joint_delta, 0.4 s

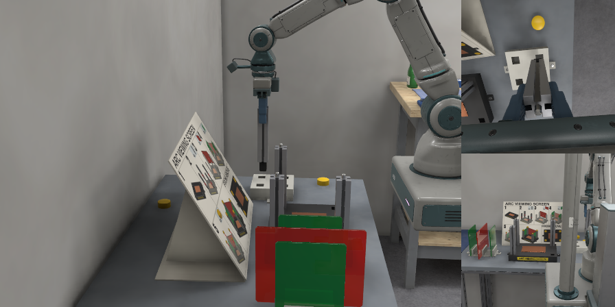R joints 2 21 -5 99 2 60 -5, 550 -50 218, 0 0 -100, -4 -100 0, 30. Torso joints 555. Base. Camera 495 1586 619, 9 -95 -30, -100 -9 -2

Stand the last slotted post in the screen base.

R456439512567491495558470 B500500500
